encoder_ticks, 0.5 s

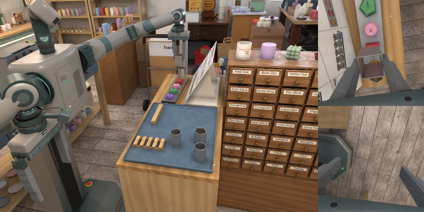R joints 103 94 -70 135 -66 113 -134, 305 -470 238, 0 0 -100, 0 -100 0, 128. L joints 94 75 -76 86 90 -108 -85, 531 615 205, 0 0 -100, -99 11 0, 46. Torso joints 685. Camera 703 -872 715, -18 85 -50, 98 18 -6
3218,3113,1253,3582,1297,3338,524,128,3122,2902,1185,3027,3074,814,1080,46,685

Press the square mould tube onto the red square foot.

3220,3112,1255,3581,1300,3341,526,128,3033,2938,1132,3039,3059,958,1035,36,684
